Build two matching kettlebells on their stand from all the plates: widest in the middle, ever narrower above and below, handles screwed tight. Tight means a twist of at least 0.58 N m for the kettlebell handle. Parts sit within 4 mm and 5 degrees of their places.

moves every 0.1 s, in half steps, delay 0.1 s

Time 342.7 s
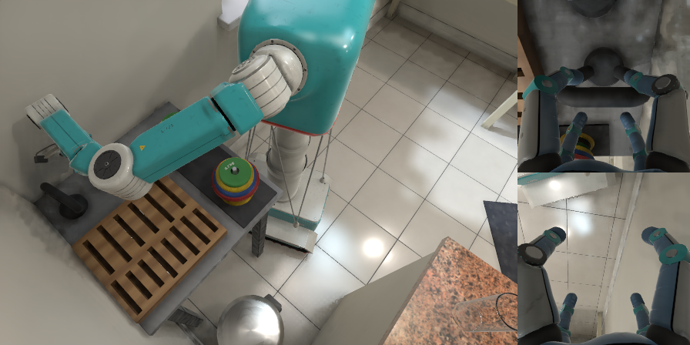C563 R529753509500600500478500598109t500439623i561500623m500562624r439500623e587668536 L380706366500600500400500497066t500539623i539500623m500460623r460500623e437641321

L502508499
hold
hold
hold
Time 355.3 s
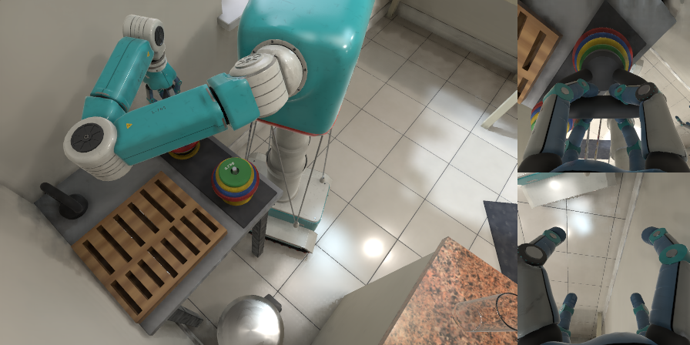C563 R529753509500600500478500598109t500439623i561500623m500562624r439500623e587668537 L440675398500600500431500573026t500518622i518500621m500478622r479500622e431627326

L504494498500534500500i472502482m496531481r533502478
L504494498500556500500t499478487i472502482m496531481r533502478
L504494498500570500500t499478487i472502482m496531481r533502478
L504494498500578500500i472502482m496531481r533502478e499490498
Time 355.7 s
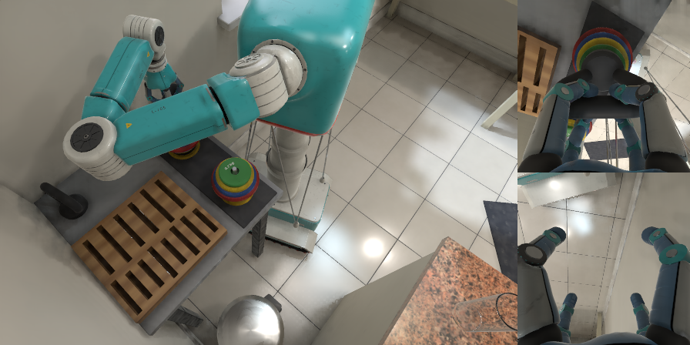C563 R529753509500600500478500598109t500439623i561500623m500562624r439500623e587668537 L441675398500600500456500590026t500518622i517500621m500479622r479500622e431627326

L503494496500580500500i472502482m496530481r533502478
L501494497501580502500i472502482m496530481r533502478
L502494499501580502500t499477486i472502482m496530481r533502478
L501494497500582500500i473502482m496530481r533502478
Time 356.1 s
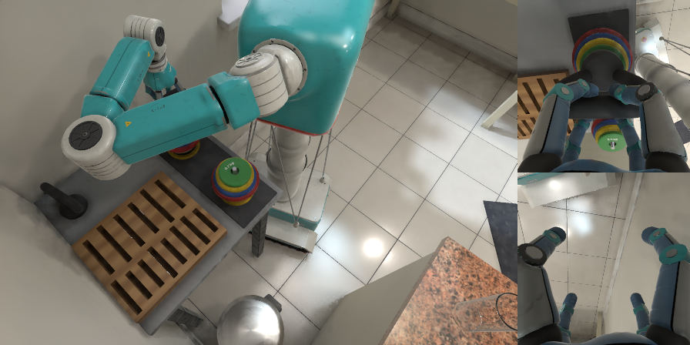C563 R529753509500600500478500598109t500439623i561500623m500562624r439500623e587668537 L441675397500600501513499599025t500517622i517500621m500479622r479500622e431625325

L501494497498582501500i473502482m496530481r533502478
L501494497499580503500t499478487i473502482m496530481r533502478
L501494497500578500500t499478487i473502482m496530481r533502478e499490498
L501494497500580500500t499478486i473502482m496530481r533502477
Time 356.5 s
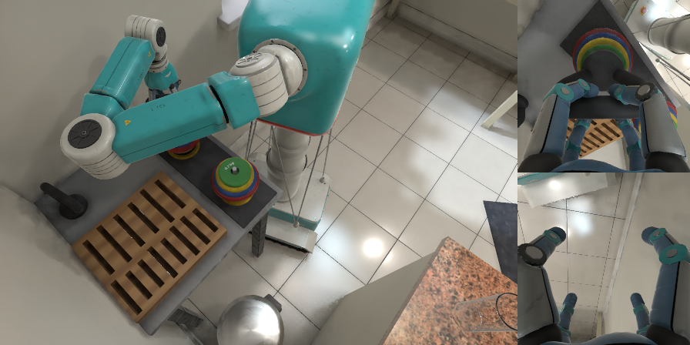C563 R529753509500600500478500598109t500439623i561500623m500562624r439500623e587668537 L441675397500600500566500575025t500517622i517500621m500479622r479500622e431624325

L499494498500580500500t499478487i473502482m496530481r533502478
L499494498500580500500t499478487i473502482m496530481r533502478
L499492498501578502500t499478487i473502482m496530481r533502477
L499492498501578502500t499478487i473502482m496530481r533502477
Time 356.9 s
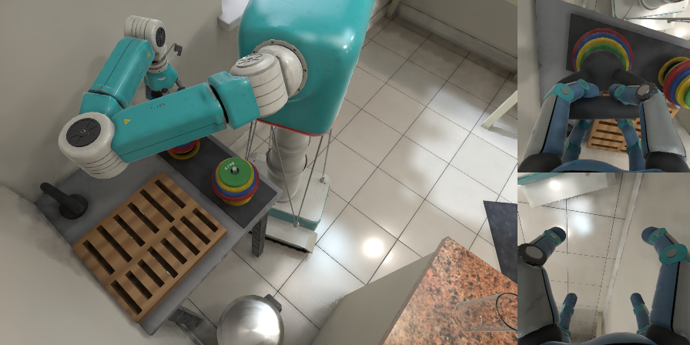C563 R529753509500600500478500598109t500439623i561500623m500562624r439500623e587668537 L441675396500600500597500524025t500517622i517500621m500479622r479500621e431623325

L499492498500578500500t499478487i473502482m496530481r533502477e500490496
L497492499500580500500t499478486i473502482m496530481r533502477
L498494501501580502500t499478487i473502482m496530481r533502477
L498492501501580502500t499478487i473502482m496529481r533502477
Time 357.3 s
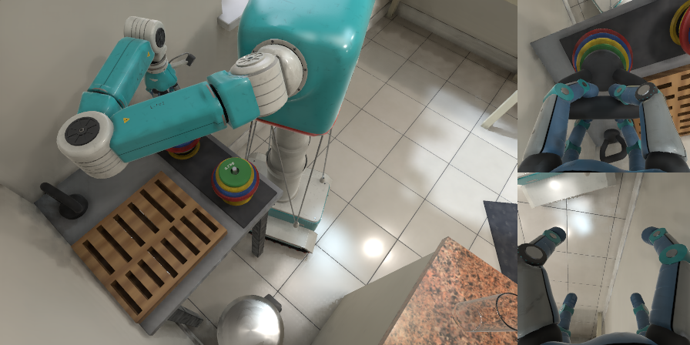C563 R529753509500600500478500598109t500439623i561500623m500562624r439500623e587668537 L441675396500600500594500467024t500517622i517500621m500479622r479500621e431622325

L498492501500580500500t499478486i473502482m496529481r533502477
L498492501500580500500t499478486i473502482m496529481r533502477e499490498
L500492500501578502500t499478487i473503483m496529482r533502478
L500492500501578502500t499479487i474503482m496529481r533502477
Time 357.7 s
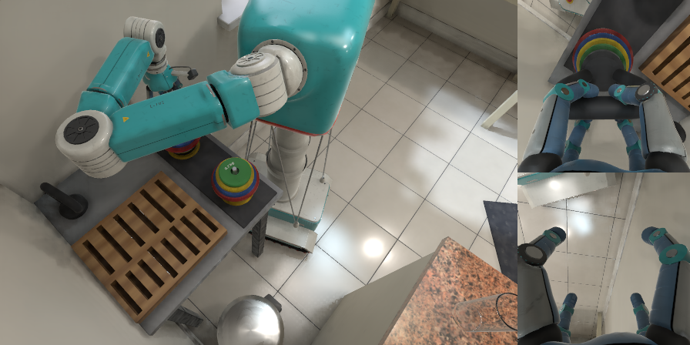C563 R529753509500600500478500598109t500439623i561500623m500562624r439500623e587668537 L440675396500600500560500420024t500517622i517500621m500479621r480500621e431621325

L498492501500576500500t499479487i474503482m496529481r533502477
L501492502500564500500t499478487i474503483m496529482r533502478
L501492502500546500500t499479488i474503483m496529482r532502478
L501492502500524500500t499478487i474503483m496529482r533502478
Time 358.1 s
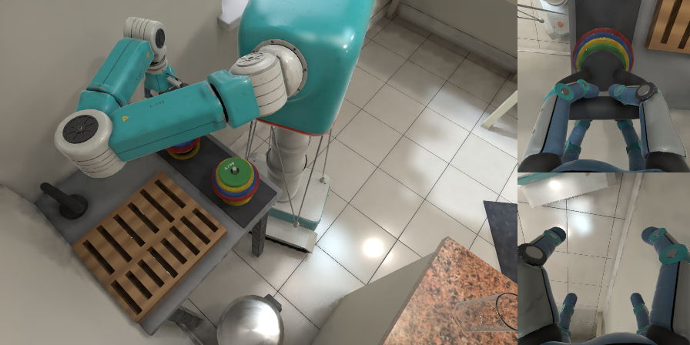C563 R529753509500600500478500598109t500439623i561500623m500562624r439500623e587668537 L440675396500600500513500401024t500517622i517500621m500480621r480500621e431620325

Lt499479487i474503483m496529481r533502477
Lt499479487i474503483m496529481r533502477
Lt499479487i474503483m496529481r532503477
L501498502t499483491i480502488m498523487r526502484
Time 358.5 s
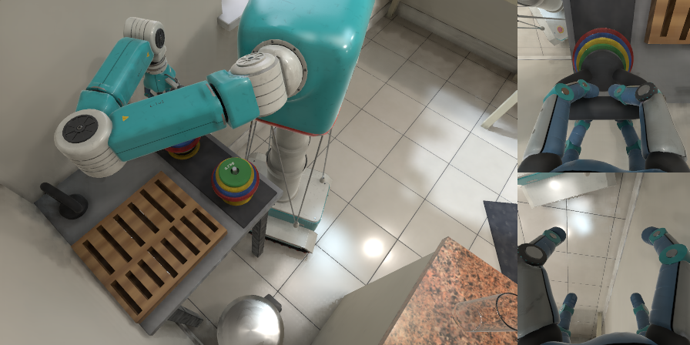C563 R529753509500600500478500598109t500439623i561500623m500562624r439500623e587668537 L440675396500600500507500400024t500517622i517500621m500480621r480500621e431620325

Lt500494498i492501497m499508497r510501496
Lt500501500i501500500m500499500r499500500
Lt500504501i505500501m500495501r495500501
Lt500504500i505500500m500495500r495500500
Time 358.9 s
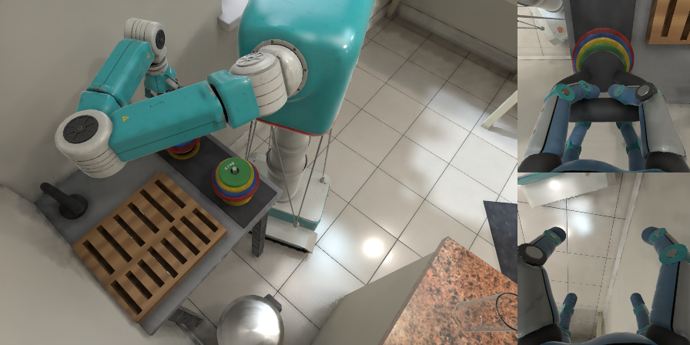C563 R529753509500600500478500598109t500439623i561500623m500562624r439500623e587668537 L440676396500600500507500400024t500517622i516500621m500480621r480500621e431621325

Lt500505500i505500500m500495500r495500500
Lt500515500i516500501m500485501r485500501
Lt500518500i519500501r487500501
Lt500513500i514500501m500491501r491500501
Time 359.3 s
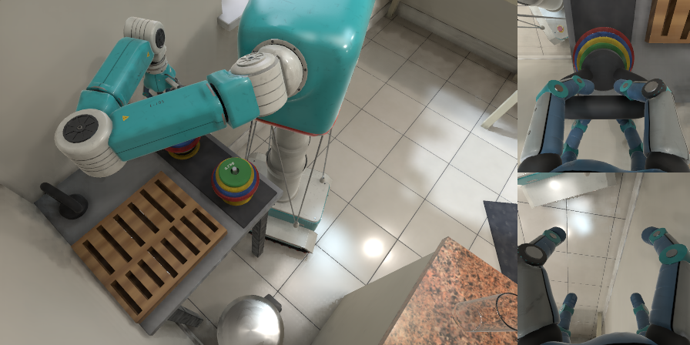C563 R529753509500600500478500598109t500439623i561500623m500562624r439500623e587668537 L440675397500600500507500400045t500529622i527500622m500470622r470500622e431621325

Lt500504501i505500501
L502496499
L502484499
L503470501t500499500
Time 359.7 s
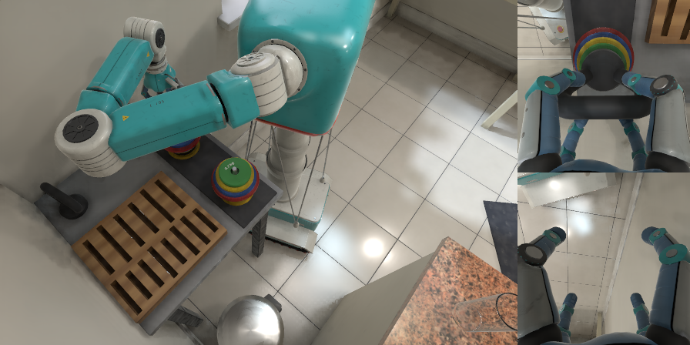C563 R529753509500600500478500598109t500439623i561500623m500562624r439500623e587668537 L440675397500600500507500400058t500536623i536500623m500465623r465500623e431621325

L501458502
L501454502500494500500e498468501
L500468500500458500500
L502488499500418500500
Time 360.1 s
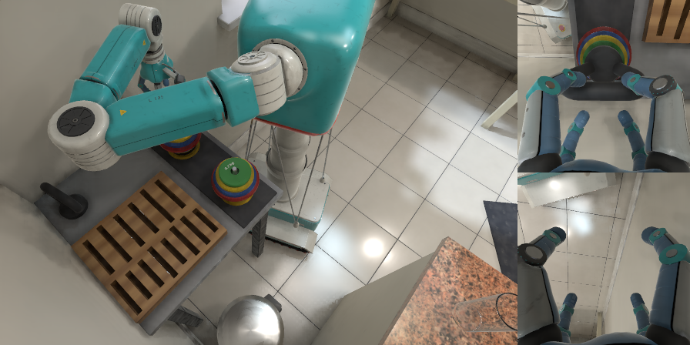C563 R529753509500600500478500598109t500439623i561500623m500562624r439500623e587668536 L440667397499600500512500401058t500536623i536500623m500465623r465500623e430616325

L502498499502398499500
L500498500502396499500
L499496498500396500500
L500496500500394500500
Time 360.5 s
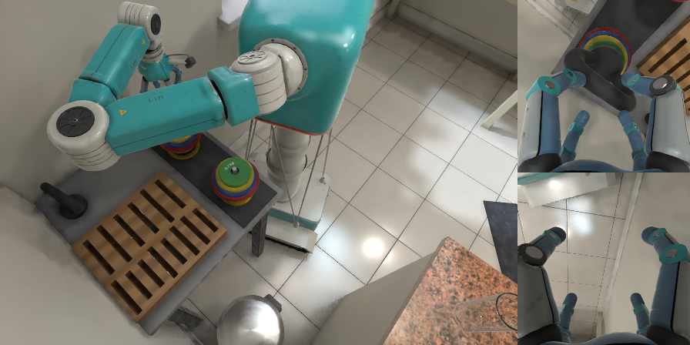C563 R529753509500600500478500598109t500439623i561500623m500562624r439500623e587668536 L440667396500600501576500435058t500536623i536500623m500465623r465500623e430615325

L502496499500396500500e500492500
L502496499500396500500
L500496500500394500500
L500498500500394500500
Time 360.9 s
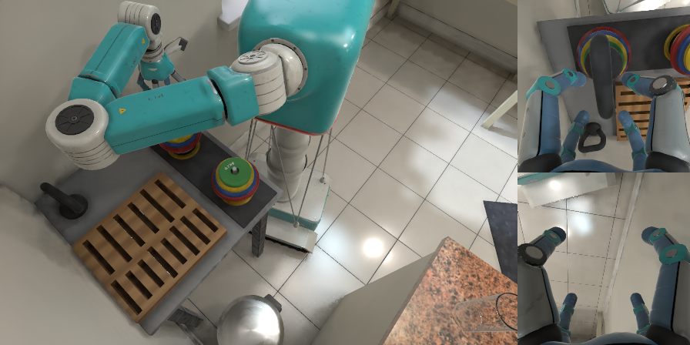C563 R529753509500600500478500598109t500439623i561500623m500562624r439500623e587668536 L440667396500600500600500508058t500536623i536500623m500465623r465500623e430614325

L500498500500396500500
L502498499500396500500
L502496499500396500500
L502496499500394500500e500492496
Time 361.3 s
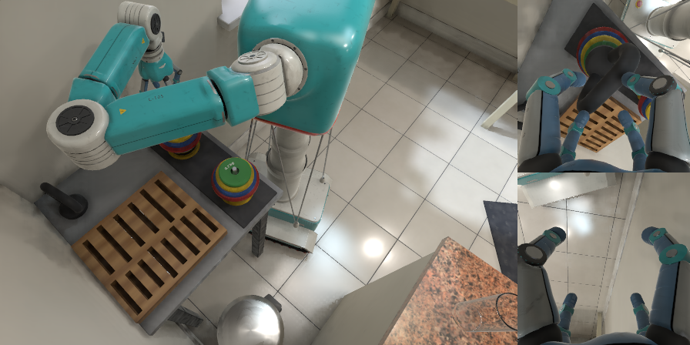C563 R529753509500600500478500598109t500439623i561500623m500562624r439500623e587668536 L441667396500600500564500576058t500536623i536500623m500465623r465500623e430615325

L500496500500396500500
L500496500501396502500
L503496501501396502500
L502498499500396500500
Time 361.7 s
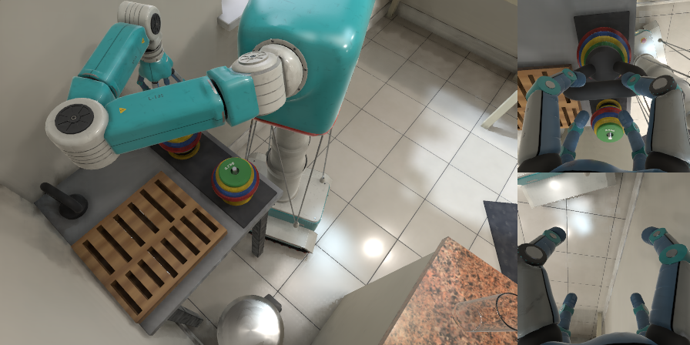C563 R529753509500600500478500598109t500439623i561500623m500562624r439500623e587668536 L441667397500600500491500600058t500536623i536500623m500465623r465500623e430614325

L500498500502396499500
L500496500502394499500
L502496499500394500500e500494500
L502496499500394500500
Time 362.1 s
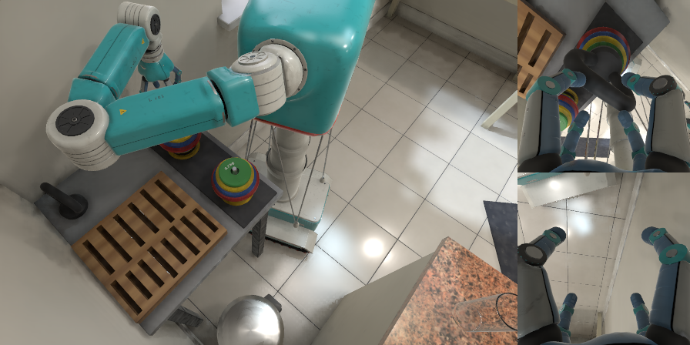C563 R529753509500600500478500598109t500439623i561500623m500562624r439500623e587668536 L441667397500600501424500565058t500536623i536500623m500465623r465500623e431614325

L500496500500396500500
L500498500500404500500
L502502499500440500500
L502506499500478500500
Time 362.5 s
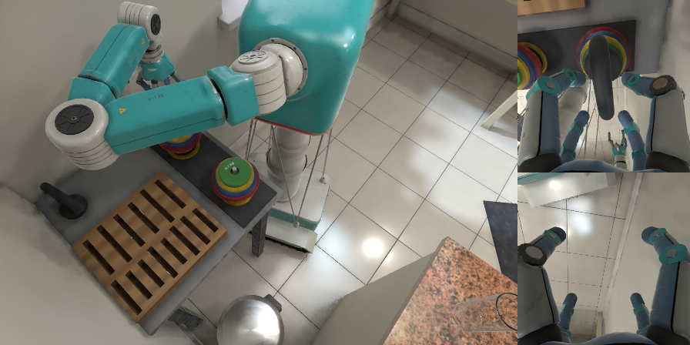C563 R529753509500600500478500598109t500439623i561500623m500562624r439500623e587668536 L440667397500600500400500498058t500536623i536500623m500465623r465500623e430614325

L502516499
L501526502
L500528500500500500500
L500522500
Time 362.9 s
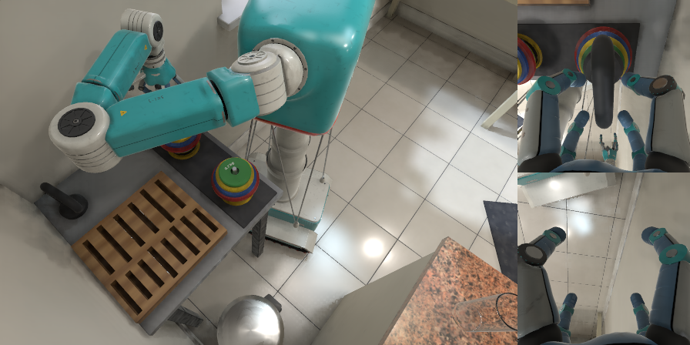C563 R529753509500600500478500598109t500439623i561500623m500562624r439500623e587668536 L440672397500600500400500494058t500536623i536500623m500465623r465500623e430616325

L502510499
hold
hold
L500498500t500496500i496500500m500503500r503500500
Lt500495500i495500500m500504500r504500500
